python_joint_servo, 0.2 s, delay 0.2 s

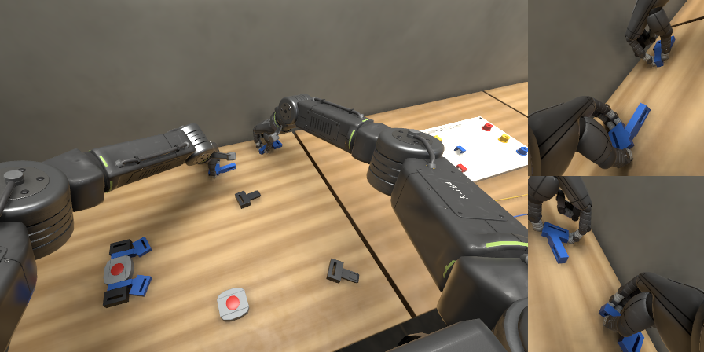R joints 72 27 -82 47 90 -43 -18, 700 -195 813, 0 0 -100, 85 53 0, 7, tips 13 27 105, 20 46 106, 5 48 106, -8 33 55, -18 33 50. L joints 84 3 -111 56 63 -43 59, 658 -36 813, 0 -1 -100, -97 24 -1, 36, tips 12 -14 105, 20 -63 106, 5 -64 105, -8 -34 56, -18 -32 50. Torso joints 678. Base. Camera 131 -24 1346, 64 -19 -74, -29 -96 0
right.servo_j([1.257, 0.473, -1.428, 0.812, 1.566, -0.751, -0.319])
right.gripper.move(0.007)
right.move_thumb(0.013, 0.027, 0.105)
right.move_index(0.020, 0.046, 0.106)
right.move_middle(0.005, 0.048, 0.106)
right.move_ring(-0.008, 0.033, 0.055)
right.move_little(-0.018, 0.033, 0.050)
left.servo_j([1.463, 0.058, -1.943, 0.981, 1.103, -0.746, 1.028])
left.gripper.move(0.036)
left.move_thumb(0.012, -0.014, 0.105)
left.move_index(0.020, -0.063, 0.106)
left.move_middle(0.005, -0.064, 0.105)
left.move_ring(-0.008, -0.034, 0.056)
left.move_little(-0.018, -0.032, 0.050)
torso.move(0.678)
base.move(0.000, 0.000, 0.000)

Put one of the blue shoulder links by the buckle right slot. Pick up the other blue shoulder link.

right.servo_j([1.257, 0.473, -1.428, 0.811, 1.566, -0.751, -0.320])
right.gripper.move(0.000)
right.move_thumb(0.014, 0.045, 0.098)
right.move_index(0.018, 0.037, 0.102)
right.move_middle(0.005, 0.040, 0.102)
right.move_ring(-0.008, 0.034, 0.053)
right.move_little(-0.018, 0.033, 0.049)
left.servo_j([1.463, 0.058, -1.943, 0.981, 1.104, -0.746, 1.027])
left.gripper.move(0.018)
left.move_thumb(0.014, -0.038, 0.098)
left.move_index(0.019, -0.052, 0.103)
left.move_middle(0.005, -0.053, 0.102)
left.move_ring(-0.008, -0.034, 0.053)
left.move_little(-0.017, -0.033, 0.047)
